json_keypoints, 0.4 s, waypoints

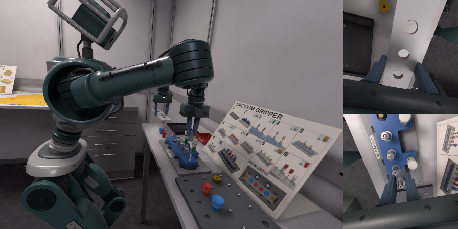R 439 -147 119, -1 0 -100, 100 3 -1, 17. L 396 215 104, -1 0 -100, -100 -1 1, 56. Base. Camera 149 -727 345, 31 92 -24, 95 -29 10
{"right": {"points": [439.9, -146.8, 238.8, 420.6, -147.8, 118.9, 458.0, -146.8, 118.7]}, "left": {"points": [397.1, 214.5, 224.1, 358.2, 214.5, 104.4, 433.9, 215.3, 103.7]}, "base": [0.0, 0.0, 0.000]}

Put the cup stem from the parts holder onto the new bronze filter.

{"right": {"points": [421.5, -32.2, 230.3, 406.7, -32.7, 110.3, 435.3, -31.9, 110.2]}, "left": {"points": [396.8, 214.7, 225.1, 361.0, 214.7, 105.4, 430.7, 215.4, 104.8]}}
